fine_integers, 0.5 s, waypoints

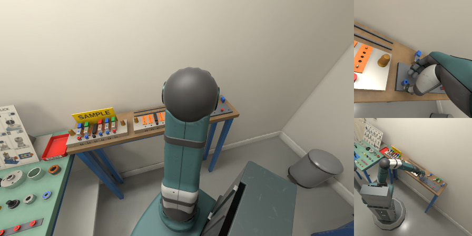R 284 -437 59, 0 1 -100, 43 -90 -1, 27, tips 15 26 125, 24 67 126, 7 68 125. Base. Head -53 44. Camera -11 107 600, 43 -57 -69, -80 -60 0
28444,-43675,5902,-30585,-6855,-10,2688,1510,2552,12464,2417,6730,12570,670,6752,12547,0,0,0,-9239,7677

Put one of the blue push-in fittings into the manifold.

28258,-43972,3390,-30632,-6843,17,2689,1518,2619,12386,2417,6805,12577,664,6726,12546,-1,0,-4,-9232,7674
